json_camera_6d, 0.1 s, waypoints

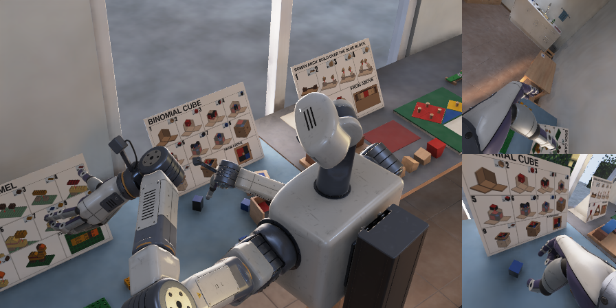R -64 119 2048, -36 66 66, 28 -61 75, 35, tips 15 12 124, 15 81 125, 6 44 74, -10 40 66, -21 39 60. L -339 87 1265, -77 -9 63, 44 -79 43, 96, tips 15 12 123, 21 -106 124, 4 -106 125, -13 -107 122, -28 -104 102. Base. Camera 2225, 1 -78 -63
{"right": {"position": [-0.064, 0.119, 2.048], "rotation": [-0.892, -0.451, -0.033, 0.278, -0.605, 0.746], "gripper": 0.035, "thumb": [0.015, 0.012, 0.124], "index": [0.015, 0.081, 0.125], "middle": [0.006, 0.044, 0.074], "ring": [-0.010, 0.040, 0.066], "little": [-0.021, 0.039, 0.060]}, "left": {"position": [-0.339, 0.087, 1.265], "rotation": [-0.460, -0.607, -0.647, 0.437, -0.790, 0.430], "gripper": 0.096, "thumb": [0.015, 0.012, 0.123], "index": [0.021, -0.106, 0.124], "middle": [0.004, -0.106, 0.125], "ring": [-0.013, -0.107, 0.122], "little": [-0.028, -0.104, 0.102]}, "base": [0.000, 0.000, 0.000]}

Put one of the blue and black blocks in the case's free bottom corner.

{"right": {"position": [-0.094, 0.124, 2.060], "rotation": [-0.881, -0.470, -0.054, 0.276, -0.603, 0.748], "gripper": 0.036, "thumb": [0.015, 0.012, 0.124], "index": [0.015, 0.081, 0.125], "middle": [0.006, 0.043, 0.074], "ring": [-0.010, 0.040, 0.065], "little": [-0.022, 0.039, 0.059]}, "left": {"position": [-0.339, 0.088, 1.265], "rotation": [-0.460, -0.607, -0.648, 0.438, -0.790, 0.429], "gripper": 0.096, "thumb": [0.015, 0.012, 0.123], "index": [0.021, -0.106, 0.124], "middle": [0.004, -0.106, 0.125], "ring": [-0.013, -0.107, 0.122], "little": [-0.028, -0.104, 0.102]}, "base": [0.000, 0.000, 0.000]}
